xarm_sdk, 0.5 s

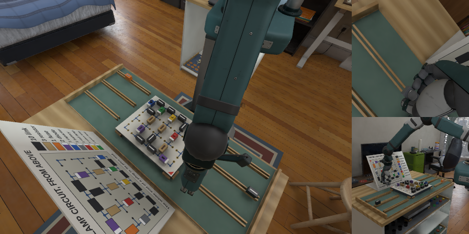R 604 88 102, -60 6 -80, 80 -8 -60, 11, tips 18 49 120, 22 73 99, 5 76 105. Base. Camera 785 68 599, -53 -20 -83, -43 90 5
arm.set_servo_cartesian([603.7, 88.0, 102.1, -143.3, -0.1, 84.3])
arm.set_gripper_position(97)
arm.move_thumb(17.6, 48.6, 119.9)
arm.move_index(22.5, 73.3, 98.9)
arm.move_middle(5.1, 75.9, 104.5)
base.move(0.0, 0.0, 0.0)

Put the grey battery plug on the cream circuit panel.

arm.set_servo_cartesian([590.4, 73.9, 106.5, -143.0, 0.0, 100.0])
arm.set_gripper_position(0)
arm.move_thumb(18.9, 56.6, 115.7)
arm.move_index(22.4, 71.6, 98.9)
arm.move_middle(5.1, 74.7, 104.5)
